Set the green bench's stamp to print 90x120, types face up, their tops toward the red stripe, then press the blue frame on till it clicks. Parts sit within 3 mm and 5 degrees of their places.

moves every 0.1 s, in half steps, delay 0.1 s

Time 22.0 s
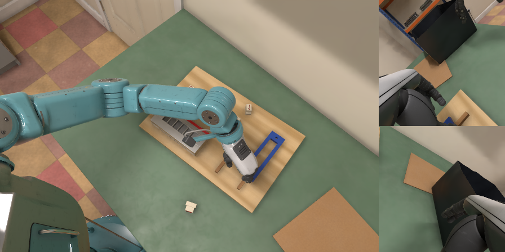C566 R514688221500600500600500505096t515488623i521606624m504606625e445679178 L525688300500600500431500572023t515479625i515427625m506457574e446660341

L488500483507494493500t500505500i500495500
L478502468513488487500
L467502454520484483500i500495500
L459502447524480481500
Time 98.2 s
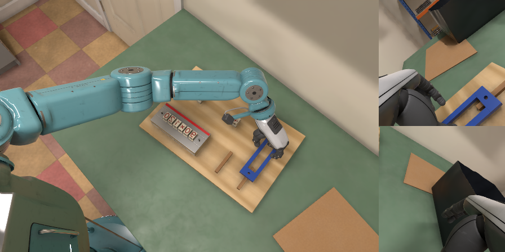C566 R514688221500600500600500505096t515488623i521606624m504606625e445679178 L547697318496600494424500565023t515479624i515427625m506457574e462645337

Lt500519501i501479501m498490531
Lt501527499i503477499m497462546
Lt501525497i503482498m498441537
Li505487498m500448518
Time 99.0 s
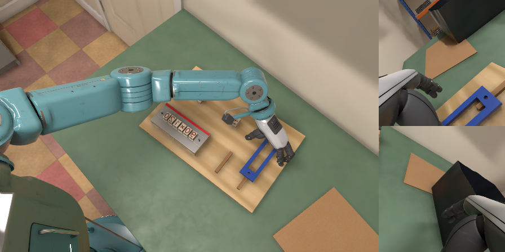C566 R514688221500600500600500505096t515488623i521606624m504606625e445679178 L547697318496600494424500565096t515512623i521396625m504395625e462645337

L511532505t500489501i500511500m500512500
L511544505t500487501i500510500m500512500
L504546501t500487500i500506499m500512500
L499540499t499489500i500507499m500510500
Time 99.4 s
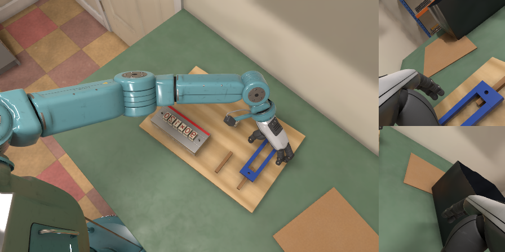C566 R514688221500600500600500504096t515488623i521606624m504606625e445679178 L549703319496600494424500565078t516500624i521408626m504406625e466645332

L499530499t499494500i500504500m500505500
L500518497t500496500i500504500m500504500
Lt500497500i500501500m500501500
Lt501491500i500505500m500503500
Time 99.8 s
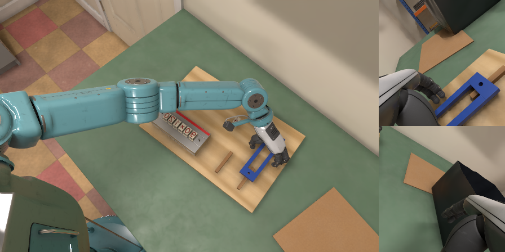C566 R514688221500600500600500505096t515488623i521606624m504606625e445679178 L549709319496600494424501565064t515492624i521413626m504414625e466646331

Lt500499500i500501500m500501500
L499502501t500502500i500501500
Lt500497500i500504500m500505500
L500500500t500496500
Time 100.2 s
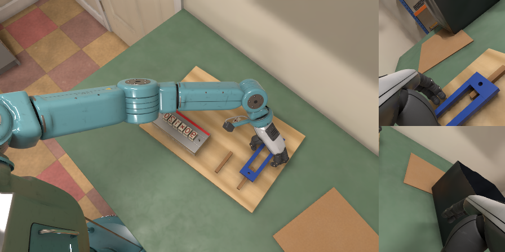C566 R514688221500600500600500505096t515488623i521606624m504606625e445679178 L549709319496600494424500565059t515489624i521415626m504416625e466646331

Li500505500m500505500
Lt500496500i500505500m500505500
Lt500496500i500505500m500505500
Li500505500m500505500
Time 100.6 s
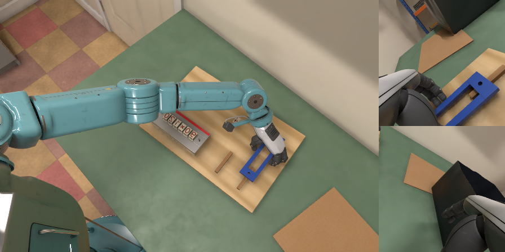C566 R514688221500600500600500505096t515488623i521606624m504606625e445679178 L549709319496600494424500565049t515485624i521421626m504422625e466646331

Lt500501500i500505500m499500500
Lt500496499i500503499m500501499
Lt500487498i500506499m500504499
Lt501479496i500510498m500506498
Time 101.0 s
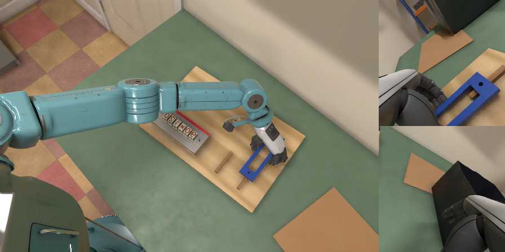C566 R514688221500600500600500505096t515488623i521606624m504606625e445679178 L549709319496600494424500565045t515485624i521425625m504424625e466646331

Lt501480496i500511498m500507498
Lt502480496i500513498m500508498
hold
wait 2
L500496500
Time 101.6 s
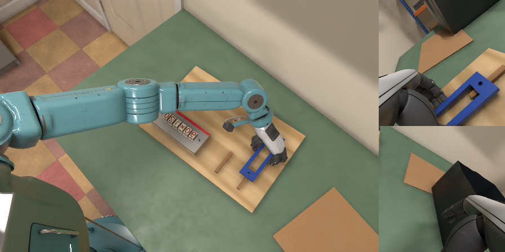C566 R514688221500600500600500505096t515488623i521606624m504606625e445679178 L549709319496600494424500565043t515482624i521425625m504425625e466646331

L500478500
L499458501
L499444501
L494440500500504500500
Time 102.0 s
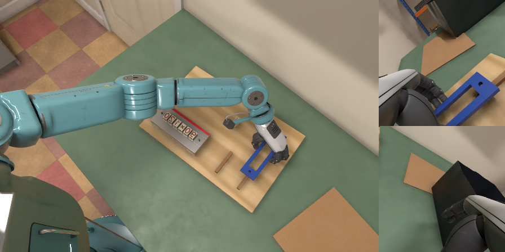C566 R514688221500600500600500505096t515488623i521606624m504606625e445679178 L549703319496600495424500565043t516482624i521425625m504425625e465646333

L483442500500512500500
L472446503500522500500
L459462505500530500500
L451478505499536499500
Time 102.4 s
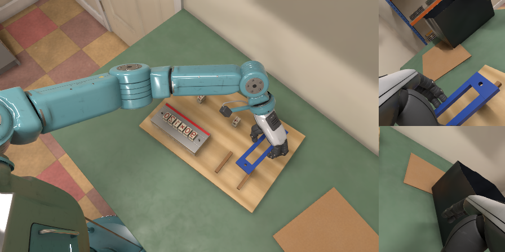C566 R514688221500600500600500505096t515488623i521606624m504606625e445679178 L544691319496600496432500573043t516482624i521425625m504425625e462644339

L445494508500538500500
L445498508501538499500e476498527
L444500509501538499500
L445500511500538500500
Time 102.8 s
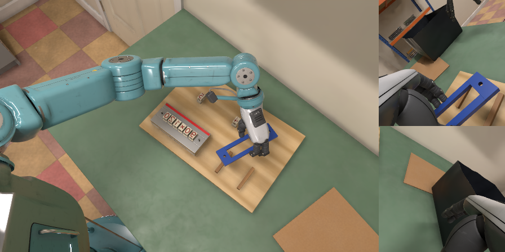C566 R514688221500600500600500505096t515488623i521606624m504606625e445679178 L533690321496600498455500589043t516482624i521425625m504425625e457644344

L445500514500538500500
L445500514499538499500
L445500517499538499500
L444502518500538500500
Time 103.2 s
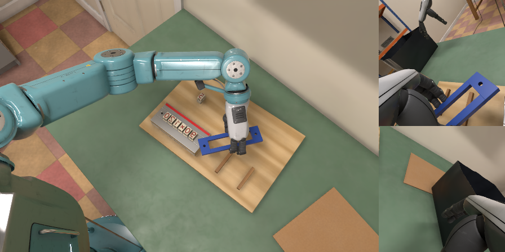C566 R514688221500600500600500505096t515488623i521606624m504606625e445679178 L521690324497600498481501598043t516482624i521425625m504425625e452644349

L445500519501538499500
L445500519500538500500
L447500521500538500500
L447500524500538500500
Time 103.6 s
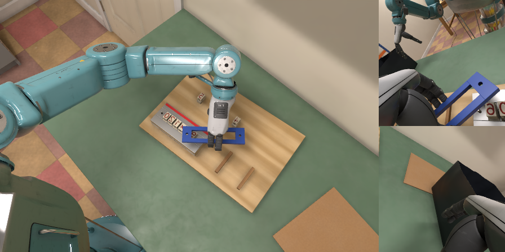C566 R514688221500600500600500505096t515488623i521606624m504606625e445679178 L508690328498600500513500599043t516482624i521425625m504425625e446643354

L447500524499538499500
L447500526499538499500
L447502526500538500500
L448502528500536500500
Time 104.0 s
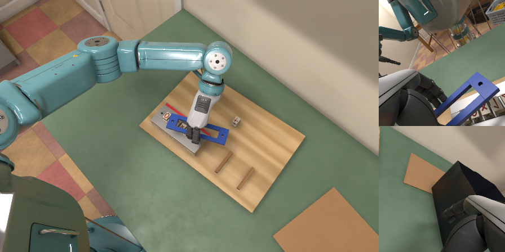C566 R514688221500600500600500505096t515488623i521606624m504606625e445679178 L498690333499600500536501593043t516482624i521425625m504425625e442642357

L451506528500536500500
L457514528499534499500
L468528522500526500500
L479536513500516500500
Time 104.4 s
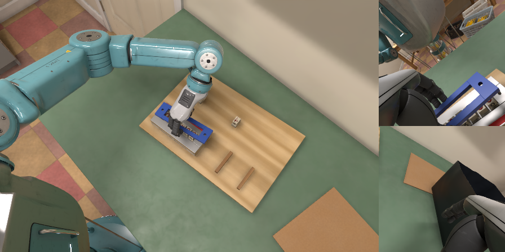C566 R514688221500600500600500505096t515488623i521606624m504606625e445679178 L488693339500600500560500580043t516482624i521425625m504425625e437641360

L489526506500508500500
hold
hold
hold
L500506500503502503500
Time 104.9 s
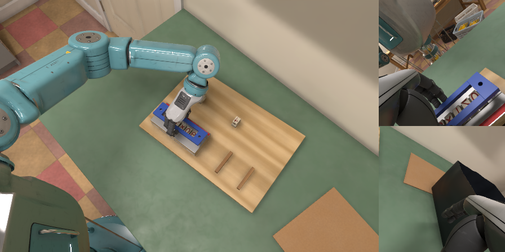C566 R514688221500600500600500505096t515488623i521606624m504606625e445679178 L486697340500600499563500578043t516482624i521425625m504425625e436642360

L500514500503504506500
L500514500
L500512500
L499510501
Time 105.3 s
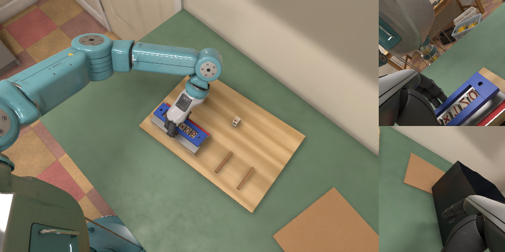C566 R514688221500600500600500505096t515488623i521606624m504606625e445679178 L486699340497600501564501576043t516482624i521425625m504425625e438643359

L500510500
L500510500
L500510500
L500510500
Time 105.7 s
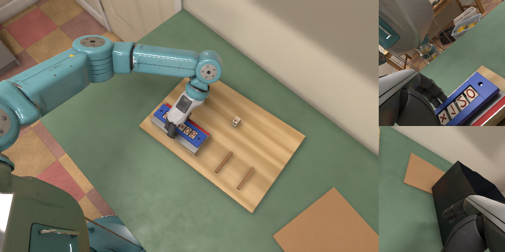C566 R514688221500600500600500505096t515488623i521606624m504606625e445679178 L486701340497600501564501577043t516482624i521425625m504425625e438644358

L501510499
hold
L500504500
hold
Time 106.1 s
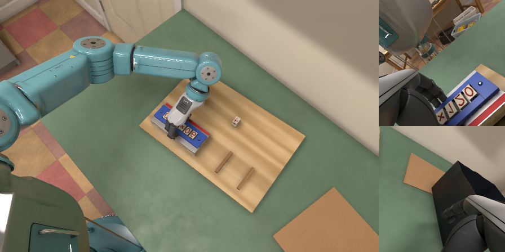C566 R514688221500600500600500505096t515488623i521606624m504606625e445679178 L486702340498600501564501577043t516482624i521425625m504425625e438644358

hold
L500506500t502471492i499519495m501511497
L500510500t503467491i499522494m501512497
L500512500t503466490i499523494m500513497
L500514500
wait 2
L500508500
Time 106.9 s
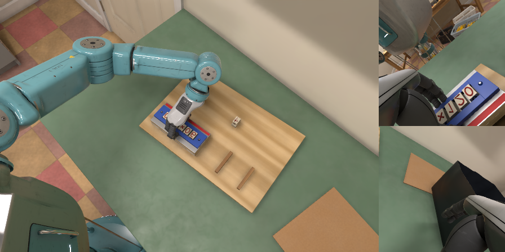C566 R514688221500600500600500505096t515488623i521606624m504606625e445679178 L486702340498600501565500576042t516482624i521425625m504425625e438644358

L500502500
L500498500
L500494500
L500494500500498500500
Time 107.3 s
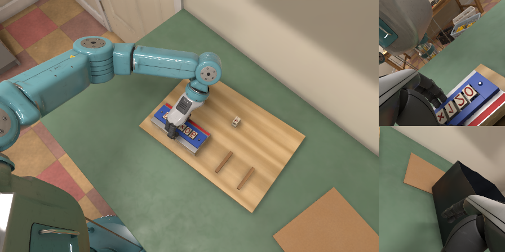C566 R514688221500600500600500504096t515488623i521606624m504606625e445679178 L486702340498600501565501576042t516482624i521426625m504425625e438644358

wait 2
Lt502474493i499517496m501510497
Lt501491499i500506499m500503499
Lt500501500i500499500m500499500
Lt500501500i500499500
Lt500501500i500498500m500498500
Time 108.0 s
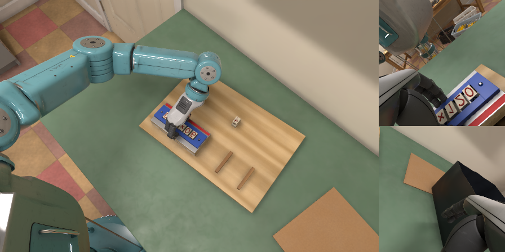C566 R514688221500600500600500505096t515488623i521606624m504606625e445679178 L486702340498600501564501577046t516484625i521424626m504424626e438644358

Lt500502500i500498500m500498500
Lt500506500i500495500m500495500
Lt500509500i500490500m500490500
Lt500513500i500486500m500486500
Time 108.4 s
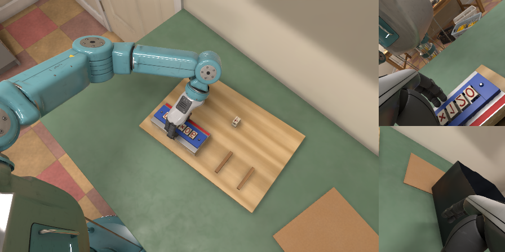C566 R514688221500600500600500505096t515488623i521606624m504606625e445679178 L486701340498600501564501577050t516486625i521421626m504421626e438644358

Lt500509500i500490500m500490500
hold
hold
L500498500e501492504
